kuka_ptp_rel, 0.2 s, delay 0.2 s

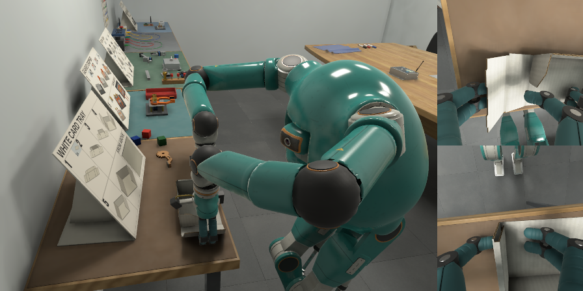R joints 97 46 -78 115 80 -82 4, 401 -42 1, 0 3 -100, 4 100 3, 40, tips 0 -29 130, 12 28 131, -12 28 131. L joints 103 72 -88 119 -87 62 -23, 434 149 30, 0 -21 -98, -2 -98 21, 40, tips 0 29 129, 12 -28 131, -12 -28 130. Torso joints 412. Base. Camera 540 810 629, -18 -86 -47, -98 20 2

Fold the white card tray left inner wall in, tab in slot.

R: GRIP(50.7)
L: PTP_REL {A1 0.74, A2 0.77, A3 1.29, A4 0.16, A5 2.61, A6 -1.48, A7 -1.08}
L: GRIP(40.0)
